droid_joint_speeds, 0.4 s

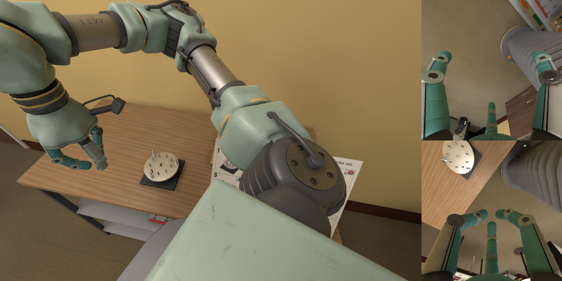R joints 103 35 -81 119 -115 123 106, 397 -126 360, 0 0 -100, -48 87 0, 17, tips 0 -17 147, 14 8 146, -14 8 146. L joints 111 60 -74 123 -119 146 -79, 346 293 429, 0 0 -100, 0 -100 0, 142, tips 0 82 147, 71 -41 147, -71 -41 147. Torso joints 493. Base. Head -58 48. Camera 68 -66 677, 35 -57 -74, -85 -53 0

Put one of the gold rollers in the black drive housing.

[0.13, 0.74, -0.38, 0.05, -0.03, -0.16, -1.73, 0.88, 0.000, 0.000, 0.000, 0.000, 0.000, 0.000, 0.000, 0.000, 0.000, 0.00, 0.00, 0.00, 0.00, 0.00, 0.00, 0.00, 0.00, 0.000, 0.000, 0.000, 0.000, 0.000, 0.000, 0.000, 0.000, 0.000, 0.000, 0.000, 0.000, 0.000, 0.00, 0.00]
